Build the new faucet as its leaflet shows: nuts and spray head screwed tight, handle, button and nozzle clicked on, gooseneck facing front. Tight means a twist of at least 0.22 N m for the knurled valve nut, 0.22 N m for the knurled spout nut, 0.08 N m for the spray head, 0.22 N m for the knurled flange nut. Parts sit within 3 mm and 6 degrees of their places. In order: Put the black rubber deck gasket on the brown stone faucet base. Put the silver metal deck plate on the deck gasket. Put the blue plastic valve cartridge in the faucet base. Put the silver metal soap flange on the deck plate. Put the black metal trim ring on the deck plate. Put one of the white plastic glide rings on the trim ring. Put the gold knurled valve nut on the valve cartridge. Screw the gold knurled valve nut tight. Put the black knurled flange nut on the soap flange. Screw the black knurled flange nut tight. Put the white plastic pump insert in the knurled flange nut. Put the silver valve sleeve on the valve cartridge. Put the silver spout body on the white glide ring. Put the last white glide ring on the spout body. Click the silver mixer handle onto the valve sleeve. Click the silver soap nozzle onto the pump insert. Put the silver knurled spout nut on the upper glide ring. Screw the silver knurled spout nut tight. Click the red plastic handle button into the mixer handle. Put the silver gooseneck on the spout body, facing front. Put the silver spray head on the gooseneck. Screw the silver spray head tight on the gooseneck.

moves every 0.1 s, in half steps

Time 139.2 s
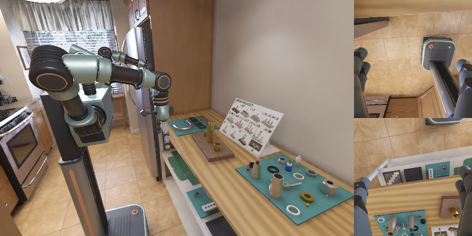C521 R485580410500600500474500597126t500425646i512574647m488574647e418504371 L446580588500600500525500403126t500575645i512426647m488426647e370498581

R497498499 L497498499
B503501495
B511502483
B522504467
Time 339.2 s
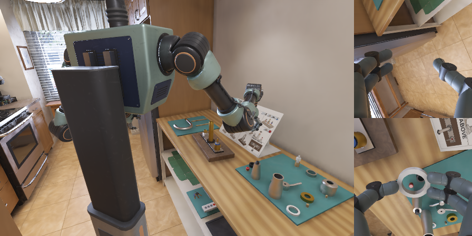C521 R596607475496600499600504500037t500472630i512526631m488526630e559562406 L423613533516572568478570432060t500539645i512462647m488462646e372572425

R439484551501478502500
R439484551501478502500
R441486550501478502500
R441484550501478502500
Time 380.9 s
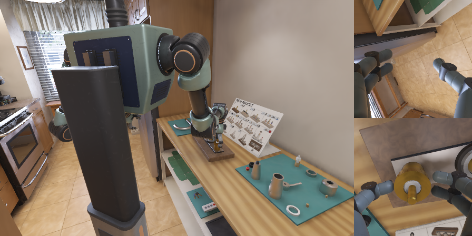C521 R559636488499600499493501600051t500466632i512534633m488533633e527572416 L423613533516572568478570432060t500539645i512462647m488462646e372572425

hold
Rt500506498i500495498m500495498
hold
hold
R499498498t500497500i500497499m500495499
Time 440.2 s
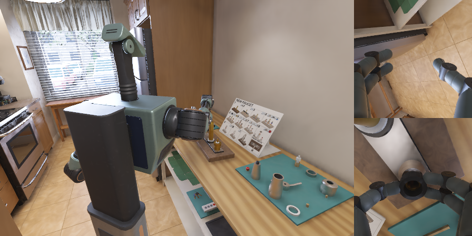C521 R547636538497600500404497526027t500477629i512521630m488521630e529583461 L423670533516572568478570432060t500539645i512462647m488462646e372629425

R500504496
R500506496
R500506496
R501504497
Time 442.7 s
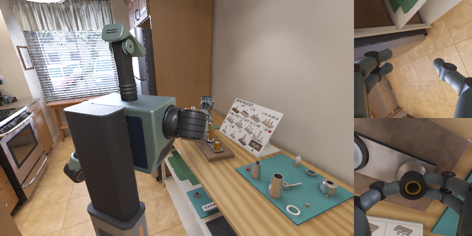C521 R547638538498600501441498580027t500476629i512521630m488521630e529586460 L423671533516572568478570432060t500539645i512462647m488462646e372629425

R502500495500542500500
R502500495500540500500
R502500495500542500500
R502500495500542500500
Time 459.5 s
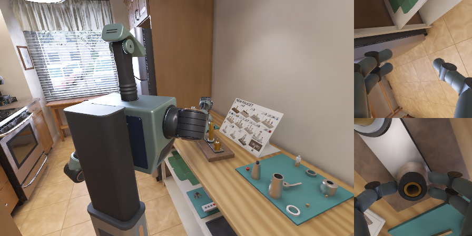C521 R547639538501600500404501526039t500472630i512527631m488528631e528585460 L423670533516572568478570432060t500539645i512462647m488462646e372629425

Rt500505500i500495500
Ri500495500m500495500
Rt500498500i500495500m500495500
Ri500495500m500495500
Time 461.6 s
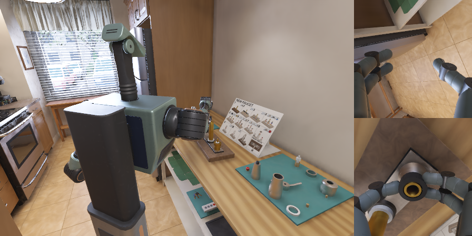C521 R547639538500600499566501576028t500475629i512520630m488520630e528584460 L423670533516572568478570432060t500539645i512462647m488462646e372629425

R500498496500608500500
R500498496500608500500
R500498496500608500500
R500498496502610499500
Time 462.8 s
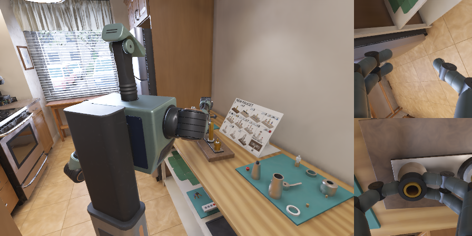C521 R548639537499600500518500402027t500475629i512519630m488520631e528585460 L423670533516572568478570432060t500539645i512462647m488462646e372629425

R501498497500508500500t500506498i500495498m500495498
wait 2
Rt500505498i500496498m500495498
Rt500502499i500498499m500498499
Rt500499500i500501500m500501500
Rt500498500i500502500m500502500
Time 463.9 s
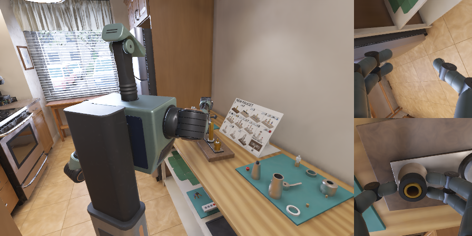C521 R548639538499600500514500401038t500470629i512524631m488525631e528584460 L423670533516572568478570432060t500539645i512462647m488462646e372629425

hold
Rt500501500
R500498496502496499500
R500498496502464499500
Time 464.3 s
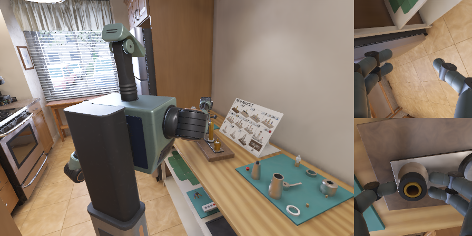C521 R548639537500600501517501401041t500470629i512528631m488528631e528585460 L423670533516572568478570432060t500539645i512462647m488462646e372629425

R500498496500424500500
R501496497500398500500
R501498497500392500500
R501500497500390500500
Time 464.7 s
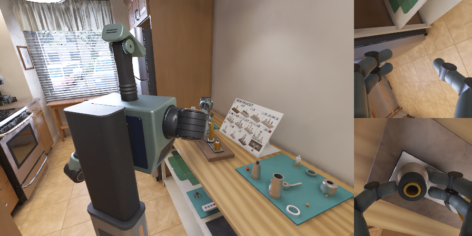C521 R548639537499600500578500437041t500470629i512529631m488528631e528585460 L423670533516572568478570432060t500539645i512462647m488462646e372629425

R501498497500390500500
R500498496500392500500
R498498496500390500500
R498498496500390500500
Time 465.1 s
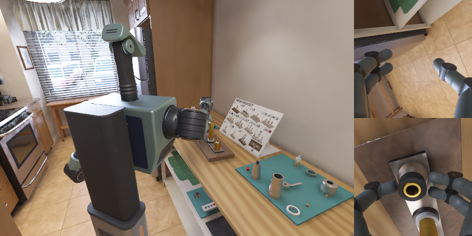C521 R548640538500600500600500500041t500470629i512529631m488528631e528585460 L423670533516572568478570432060t500539645i512462647m488462646e372629425

R498496496500392500500
R498498496500390500500
R498498496500390500500
R500498496500390500500
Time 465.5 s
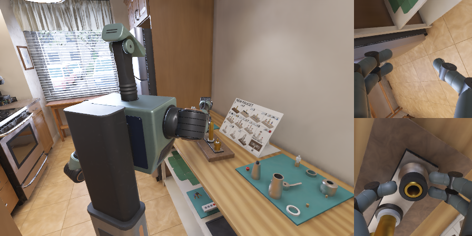C521 R547639538500600499563500578041t500470629i512529631m488528631e528585460 L423670533516572568478570432060t500539645i512462647m488462646e372629425

R501498497500394500500
R501498497500394500500
R501498497500390500500
R500498496500390500500
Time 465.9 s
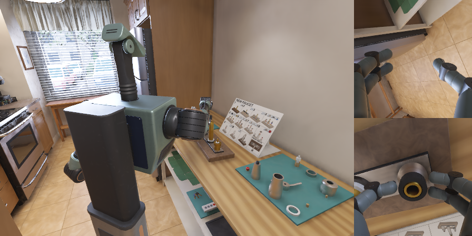C521 R547640538501600500491501600041t500470629i512529631m488528631e528585460 L423670533516572568478570432060t500539645i512462647m488462646e372629425

R500498496500392500500
R500498496500390500500
R500498496500390500500
R500498496500392500500
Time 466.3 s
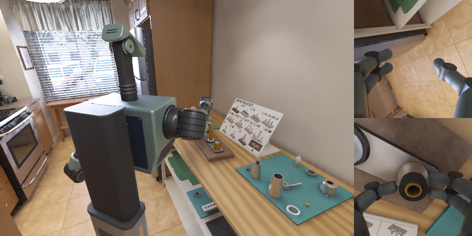C521 R547640537501600500423501564041t500470629i512529631m488528631e528585460 L423670533516572568478570432060t500539645i512462647m488462646e372629425

R500498496500394500500
R498498496500426500500
hold
R499496498500494500500
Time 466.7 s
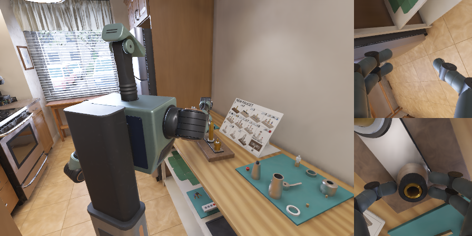C521 R547640537501600500404501526041t500470629i512529631m488528631e528586460 L423670533516572568478570432060t500539645i512462647m488462646e372629425

hold
R501498497500500500500
hold
R500498496
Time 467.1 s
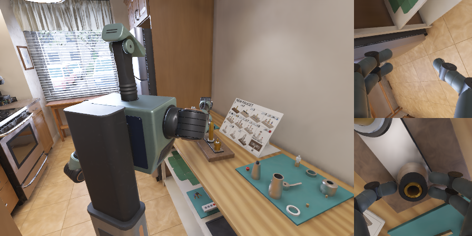C521 R547640537501600500403501526041t500470629i512529631m488528631e528585460 L423670533516572568478570432060t500539645i512462647m488462646e372629425

hold
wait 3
Rt500506500i500495500m500495500
hold
Ri500495500m500495500
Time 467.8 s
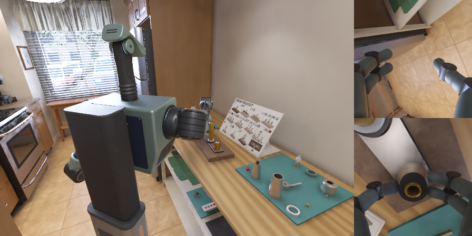C521 R547640537501600500404501526037t500473629i512527631m488526631e528585460 L423670533516572568478570432060t500539645i512462647m488462646e372629425

Ri500495500m500495500
Rt500497500i500495500m500495500
Ri500495500m500499500
R501498497500516500500i500495500
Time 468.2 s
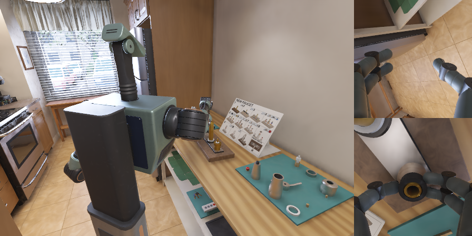C521 R547639537501600500404501526031t500473630i512521631m488522631e528585460 L423670533516572568478570432060t500539645i512462647m488462646e372629425

R503498497500556500500t500503499i500498499m500497499
R503498497500590500500t500507498i500497498m500495498
R503498497500606500500t500510497i500495497m500492497
R503496497500610500500t500508497m500493497
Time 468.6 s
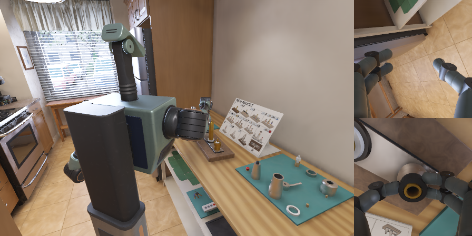C521 R547640537501600499431501572027t500476629i512519630m488521631e528584460 L423670533516572568478570432060t500539645i512462647m488462646e372629425

R503496497502610499500t500508497i500493497m500491497
R503496497502608499500
R503498497500608500500
R503498497500610500500
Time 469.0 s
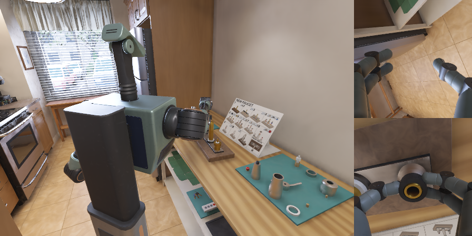C521 R547640538500600499502501600026t500476629i512519630m488520631e528584460 L423670533516572568478570432060t500539645i512462647m488462646e372629425

R503498497500610500500
R503498497500608500500
R502498495500610500500
R502498495500608500500
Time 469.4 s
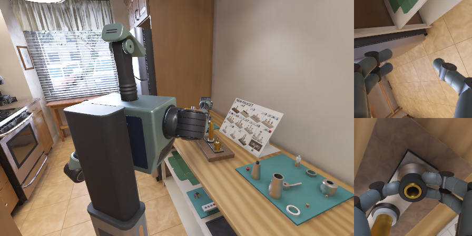C521 R547640538500600499572501569026t500476629i512519630m488520631e528583461 L423670533516572568478570432060t500539645i512462647m488462646e372629425

R502498495500610500500
R501498493502608499500
R501498493502608499500
R501498493500608500500
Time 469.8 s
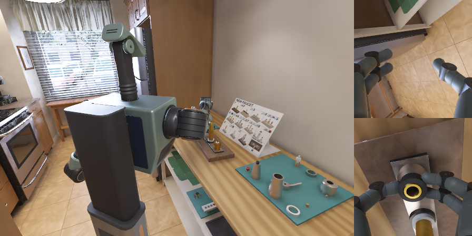C521 R548640538500600500600500498026t500476629i512519630m488520631e528585460 L423671533516572568478570432060t500539645i512462647m488462646e372629425

R501498493500608500500
R501498493500610500500
R500498494500612500500
R500498496500608500500
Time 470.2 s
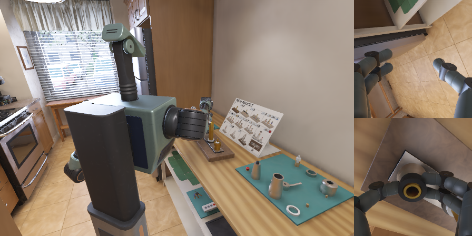C521 R548640538499600500570500428026t500476629i512518630m488520631e528584460 L423670533516572568478570432060t500539645i512462647m488462646e372629425

R500498496500610500500
R498498496502592499500
R498498496502550499500
R498498496500516500500
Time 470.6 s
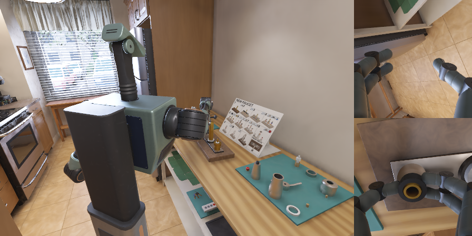C521 R548640537500600501516501401026t500476629i512518630m488520631e528585460 L423670533516572568478570432060t500539645i512462647m488462646e372629425

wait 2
Rt500505498i500497499m500495498
Rt500501500i500499500m500499500
Rt500499500i500501500m500501500
Rt500497500i500502500m500503500
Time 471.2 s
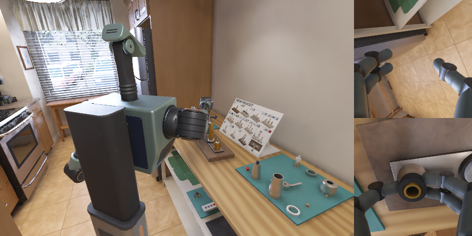C521 R548640537500600500515500401029t500474630i512519631m488521631e528585460 L423670533516572568478570432060t500539645i512462647m488462646e372629425

Rt500496500i500504500m500504500
Rt500493501i500508499m500508499
Rt500496500i500510500
Rt500499500i500506500
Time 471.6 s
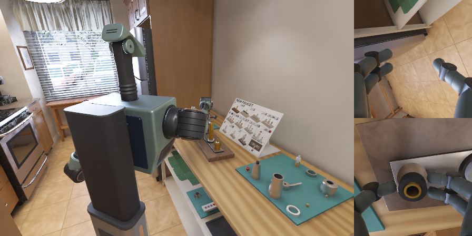C521 R548640537500600500515500401042t500469630i512528630m488528630e528585460 L423670533516572568478570432060t500539645i512462647m488462646e372629425

R501498497500484500500m500502500
R501498497500444500500
R501496497500410500500
R500496496500394500500
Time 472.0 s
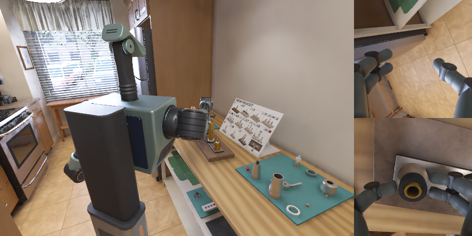C521 R548640538500600500556500417042t500470630i512529630m488529630e528584460 L423670533516572568478570432060t500539645i512462647m488462646e372629425

R500498496501392502500
R500500496501390502500
R500498496502390499500
R500496496502390499500
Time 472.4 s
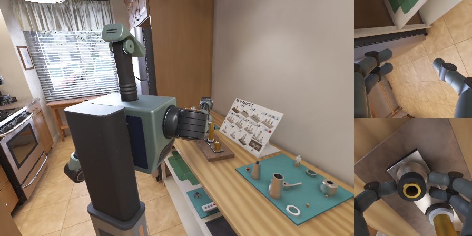C521 R548640537500600500598500481042t500470630i512529630m488529630e528585460 L423670533516572568478570432060t500539645i512462647m488462646e372629425

R498498496500390500500
R500498496500392500500
R498498496500392500500
R498498496500392500500
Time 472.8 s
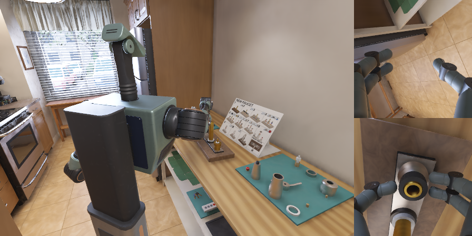C521 R547640537500600499583501556042t500470630i512529630m488529630e528585460 L423670533516572568478570432060t500539645i512462647m488462646e372629425

R499498498500390500500
R501498497500392500500
R501496497500390500500
R500498496500392500500
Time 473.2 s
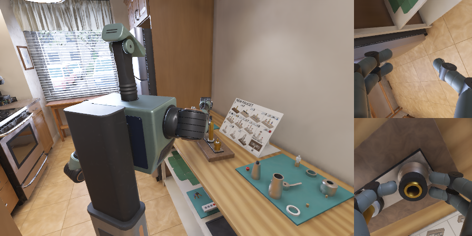C521 R547640538500600499519501598042t500470630i512529630m488529630e528584460 L423670533516572568478570432060t500539645i512462647m488462646e372629425

R500498496500390500500
R498498496500394500500
R501496497500392500500
R500498496500390500500
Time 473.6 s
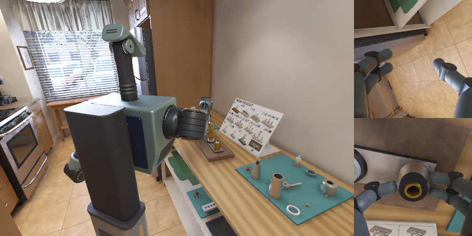C521 R547640538501600500445501583042t500470630i512529630m488529630e528585460 L423670533516572568478570432060t500539645i512462647m488462646e372629425

R500498496500392500500
R498498496500392500500
R499498498500408500500
R501498497500448500500
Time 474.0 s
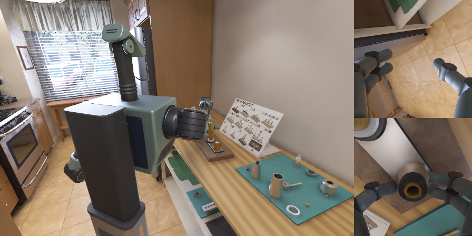C521 R547640537501600500404501529042t500470630i512529630m488529630e528585460 L423670533516572568478570432060t500539645i512462647m488462646e372629425

R500498496500482500500
hold
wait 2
Rt500504500i500498500m500498500
Rt500506500i500495500m500495500
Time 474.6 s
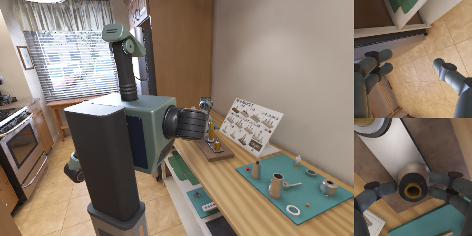C521 R547640537501600500404501527041t500471630i512528630m488529630e528585460 L423670533516572568478570432060t500539645i512462647m488462646e372629425

hold
Ri500495500m500495500
Rt500497500i500495500m500495500
Ri500495500m500495500
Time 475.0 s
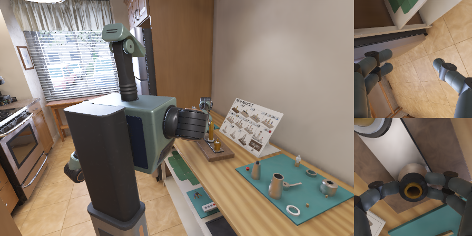C521 R547640537501600500404501527032t500475630i512523630m488524630e528585460 L423670533516572568478570432060t500539645i512462647m488462646e372629425

Ri500495500m500495500
Rt500501500i500499500m500499500
Rt500506498i500498499m500498499
Rt500509497i500496498m500496498
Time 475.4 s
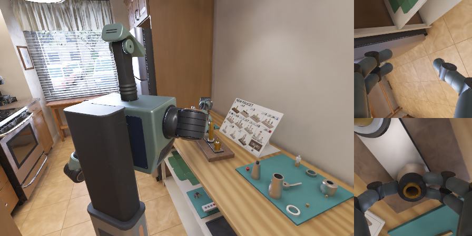C521 R547640537501600500404501527030t500473630i512521631m488521631e528585460 L423670533516572568478570432060t500539645i512462647m488462646e372629425

R503498497500502500500i500495497m500495497
R501498497500534500500t500508497i500493497m500493497
R501498497500576500500
R501496497500600500500
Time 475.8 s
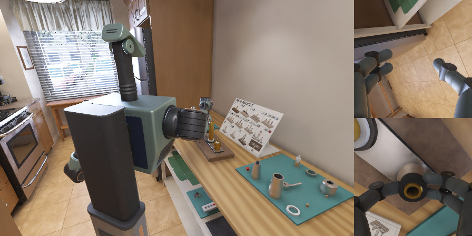C521 R547640537501600500419501558027t500476629i512520630m488520630e528585460 L423670533516572568478570432060t500539645i512462647m488462646e372629425

R500498496500608500500
R500498496500610500500t500508497m500492498
R500498496500610500500i500492497m500492497
R503498497500608500500
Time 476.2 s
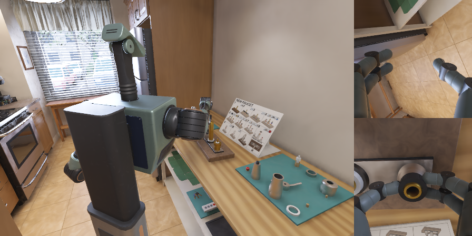C521 R547640538500600499483501599027t500476629i512520630m488520630e528584460 L423670533516572568478570432060t500539645i512462647m488462646e372629425

R502498495500608500500i500493497
R502498495502610499500
R502498495502610499500
R502498495500608500500
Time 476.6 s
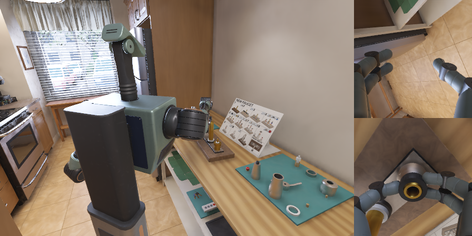C521 R547640538500600499558500581027t500476629i512520630m488520630e528585460 L423671533516572568478570432060t500539645i512462647m488462646e372629425

R502498495500608500500
R500498496500608500500
R500498496500608500500
R500498494501610502500
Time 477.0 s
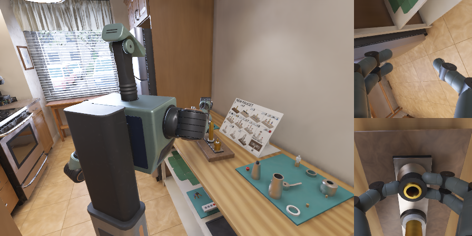C521 R547640538500600499598501517023t500478628i512518629m488518629e528584460 L423670533516572568478570432060t500539645i512462647m488462646e372629425

R500498494502606499500
R500496496500482500500t500507498i500495499m500495499
hold
Ri500494499
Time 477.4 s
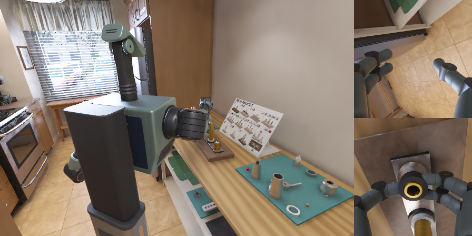C521 R547640537500600499599501511021t500479628i512518629m488516629e528584460 L423670533516572568478570432060t500539645i512462647m488462646e372629425

Rt500507498i500493499m500495499
Rt500508497
Rt500510496i500491498m500494498
Rt500514493i500488495m500490495
Rt500515492i500487494
R500500500500504500500t500516492i500486494m500489494
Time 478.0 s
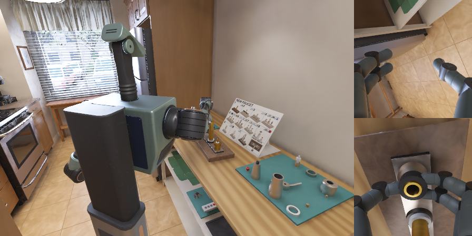C521 R547640537499600499599501515019t500480629i512517630m488514630e528584460 L423670533516572568478570432060t500539645i512462647m488462646e372629425

R500500500500508500500
R500498500500512500500m500491495
R499498503500512500500m500491495
R499498503500512500500
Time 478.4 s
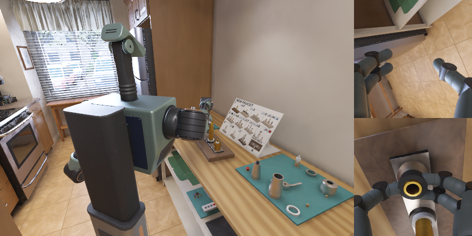C521 R548640537499600499600501508017t500481629i512517630m488512629e528584460 L423670533516572568478570432060t500539645i512462647m488462646e372629425

R499498503500512500500
R499500503500512500500
R499500503500512500500i500485494
R502498504500512500500m500491495
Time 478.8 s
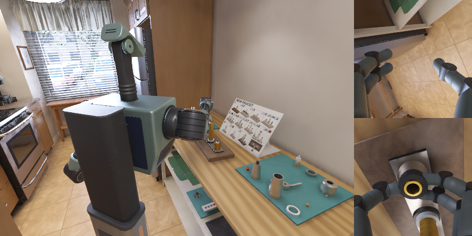C521 R547640537499600499600501500017t500481628i512518630m488511629e528585460 L423670532516571568478570432060t500539645i512462647m488462646e372629425

R502498504500512500500
R500498504500512500500
R500498504500512500500t500515492
R500498504500512500500
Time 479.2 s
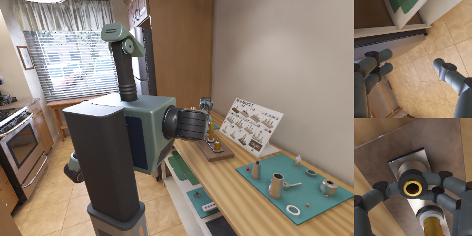C521 R547640537500600500600500492016t500481628i512517630m488510629e528585460 L423670533516572568478570432060t500539645i512462647m488462646e372629425

R500498504500512500500
R500498504498512501500
R502498506498512501500
R502496504501512502500t500515493
